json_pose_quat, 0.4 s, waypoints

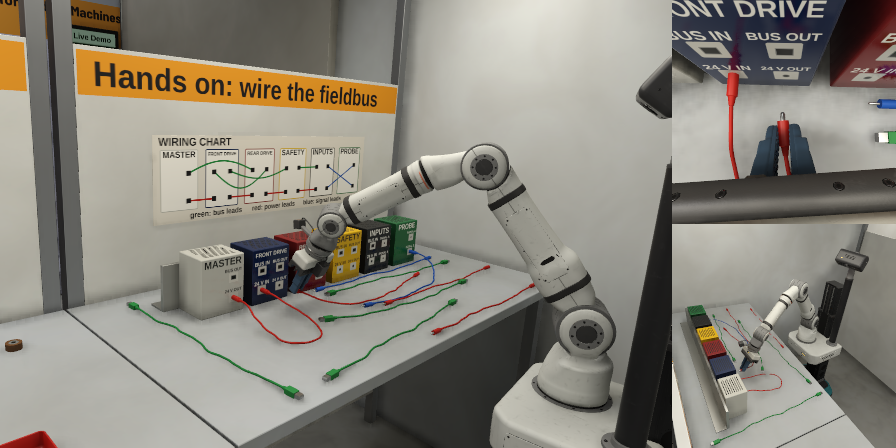R 707 199 54, 47 0 -88, 2 -100 0, 11. Base. Camera -142 1169 510, 59 -78 -21, -79 -61 6
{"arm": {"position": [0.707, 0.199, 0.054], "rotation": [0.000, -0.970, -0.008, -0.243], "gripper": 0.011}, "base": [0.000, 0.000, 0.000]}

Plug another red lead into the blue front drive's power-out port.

{"arm": {"position": [0.734, 0.197, 0.049], "rotation": [-0.013, -0.969, 0.042, -0.242], "gripper": 0.000}}
